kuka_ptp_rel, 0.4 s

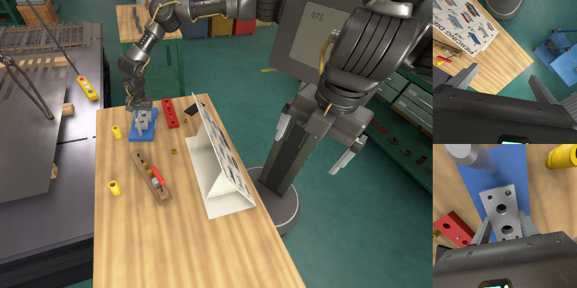R joints 75 57 -121 64 -46 10 -122, 469 -596 893, 0 -1 -100, 72 -70 1, 56. L joints 121 17 -102 97 -85 30 168, 512 131 1317, -1 0 -100, 0 100 0, 110. Torso joints 924. Base. Camera 845 163 1635, -52 -40 -76, -67 74 6

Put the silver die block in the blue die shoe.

R: PTP_REL {A1 -0.51, A2 -0.38, A3 0.01, A4 -0.75, A5 0.36, A6 0.32, A7 -0.10}
R: GRIP(45.8)
L: PTP_REL {A1 -0.03, A2 -0.11, A3 -0.06, A4 -0.19, A5 0.00, A6 0.01, A7 -0.10}
